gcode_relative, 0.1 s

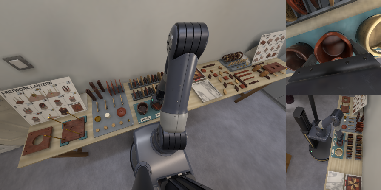R 351 -55 855, 10 0 -99, 12 -99 1, 99. Base. Head -12 57. Camera 9 139 1564, 53 -11 -84, -20 -98 0

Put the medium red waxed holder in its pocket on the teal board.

G91 G1 X0.0 Y0.0 Z-2.0 A0.0 B0.0 C0.0 S89.2
